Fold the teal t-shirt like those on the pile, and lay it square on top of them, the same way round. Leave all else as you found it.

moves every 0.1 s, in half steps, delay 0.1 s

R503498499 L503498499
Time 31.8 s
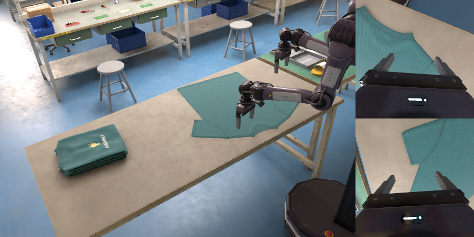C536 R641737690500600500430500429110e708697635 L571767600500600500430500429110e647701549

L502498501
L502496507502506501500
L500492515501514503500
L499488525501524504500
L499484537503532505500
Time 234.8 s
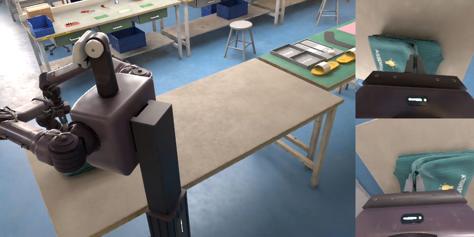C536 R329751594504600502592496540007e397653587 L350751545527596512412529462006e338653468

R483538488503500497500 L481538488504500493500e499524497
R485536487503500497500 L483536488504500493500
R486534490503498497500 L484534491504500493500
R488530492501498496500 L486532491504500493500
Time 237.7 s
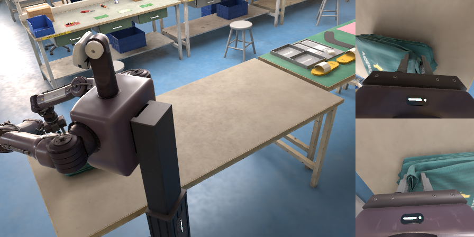C536 R321769591511599505591488540033e382674560 L342769542539591517417542464031e337666466

R502498494499500504500 L495500494498500508500
R498498493498500506500 L494500494498500508500
R497496491498500506500 L490500493498500508500
R502496494499500504500
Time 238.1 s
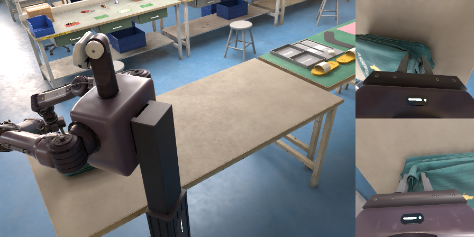C536 R319769590507600504591492540033e382674561 L341769541534593515415537463032e337666466

hold
L501498498
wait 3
R508496494
R511496493
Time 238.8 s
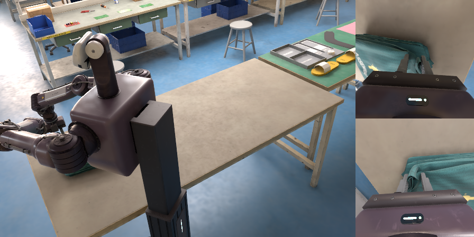C536 R318769590506600503591493540033e382674562 L340769541533593515414536463032e337665466

R511496493
hold
hold
R502498494499500504500 L495498494497500503500
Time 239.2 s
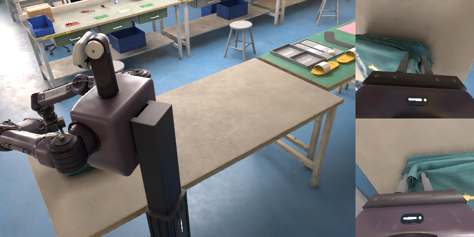C536 R319769589507600503591493540033e382673563 L340769541533593515414536463032e337665466

R495498490498500508500 L488500490496500507500
R491498489495500509500 L485500489496500511500
R489498488495500511500 L485500489496500513500
R489500488496500511500 L482500490494500513500
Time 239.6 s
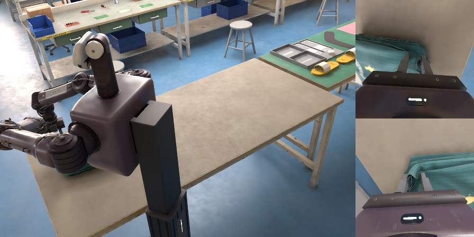C536 R316769588502600501592498540033e383673565 L338769540528595513413531462032e337664467

R489498488496500511500 L482500490494500513500
R489500488495500511500 L482500490494500513500
R489500488495500511500 L483500488496500513500
R487500488496500511500 L485500489496500513500
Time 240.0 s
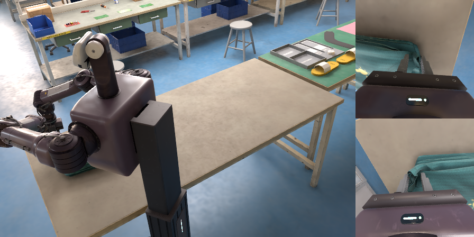C536 R312769586494600498591507540033e385672569 L333770538519598508410521461032e338662469

R487496488496500511500 L483498488494500513500
R489494488495500509500 L485496489494500513500
R488492490495500509500 L486494491495500511500e512490516
R490484491498500508500 L488486492497500510500
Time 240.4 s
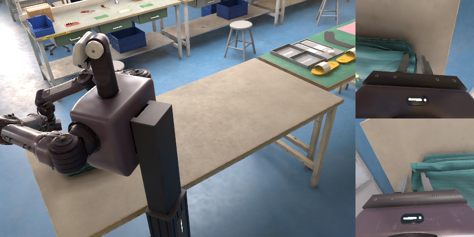C536 R308769584486599494591515540033e387671573 L329770536509599504409510460031e339661470

R496476492498502506500 L490476493498500506500
R498464493 L496466492499500504500
R503456497500500500500 L501456496499500504500
R511444499501498498500 L507444498498500506500
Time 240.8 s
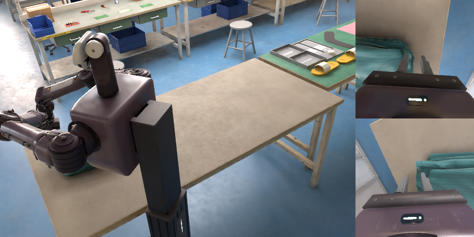C536 R306765583482598493590519539033e389669576 L327765535504600502408505460031e339656470

R516434501501500496500 L514436502
R524426505502500494500 L521428507497500503500e511454505
R531426508502500494500 L527426508497500503500
R536426511504500495500 L534426513
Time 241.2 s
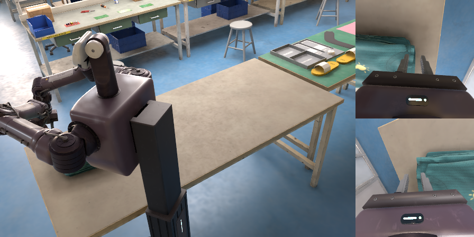C536 R308751584485599493590517539033e391660580 L329752536501600501408501460031e340647469

R538430512504500493500 L536432511
R538438512503500490500 L538440512
R538448512503500490500 L536448511
R538456512502500492500e510466503 L534456511
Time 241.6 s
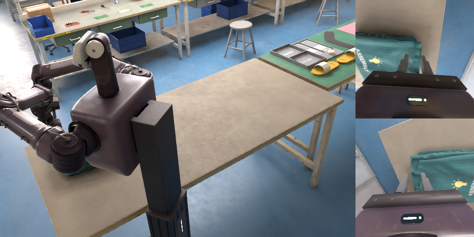C536 R316736588489599496591512540033e396651586 L337737539500600500408500460031e342639469

R534464511502500494500e508464500 L532464510
R522478505 L522478505
hold
hold
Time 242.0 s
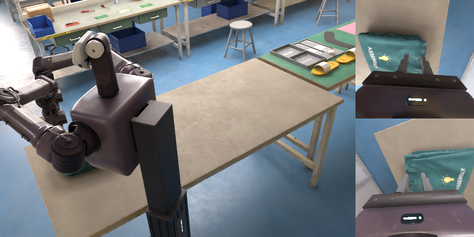C536 R322729590493600497591508540033e400644588 L343729542500600500408500460031e344635470

hold
hold
hold
R503498497
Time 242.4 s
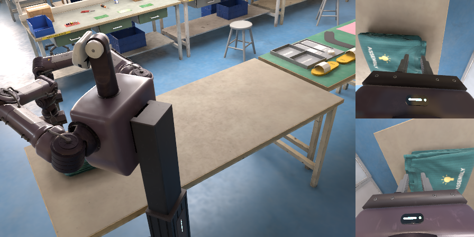C536 R322729590493600497591507540033e400644588 L343729542500600500408501460031e344635470

R499498497
R497500497
hold
L501498496
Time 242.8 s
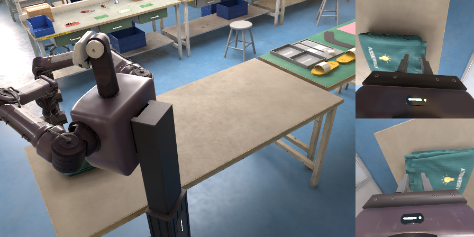C536 R321729590493600497591507540033e399644587 L343729542500600500408500460031e344635470

hold
R506496495500500500540 L503496497499500502540
R519490491500502500540 L500492487499502502540
R533486487501506498540e521484513 L499488475500504500540
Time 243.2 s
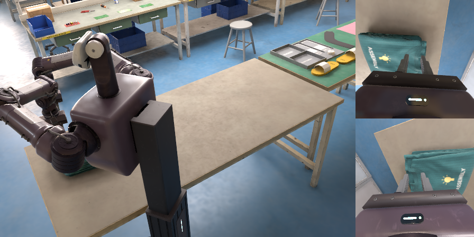C536 R321729590493600497591507540033e400644587 L343729542500600500408500460031e344635471

R545482483501508498540e528476517 L500482466500504500540
R553480477501510498540e535480521 L499480462500506500540
R560478477501512498537e541482523 L498478460500508500539e492480466
R564476476501512498500e542476519 L497478457500508500500e490480464
